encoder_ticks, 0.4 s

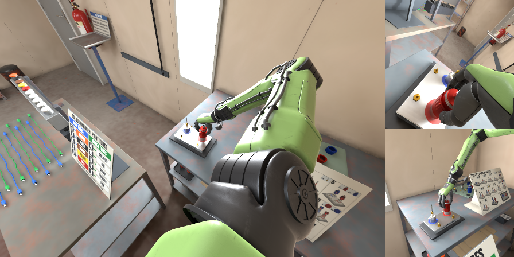R joints -53 92 91 3 88, 372 -509 941, 0 1 -100, 99 11 0, 37, tips 15 20 124, 24 72 125, 6 73 125, -10 40 63. Torso joints 835. Base. Head -52 50. Camera 97 -61 1585, 40 -51 -77, -79 -61 0
1444,3100,3079,2086,3046,37,15,20,124,24,72,125,6,73,125,-10,40,63,835,0,0,2048,1455,2617

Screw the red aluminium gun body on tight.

1443,3094,3104,2019,3098,22,16,39,120,23,62,123,6,64,123,-10,40,58,835,0,0,2048,1456,2617
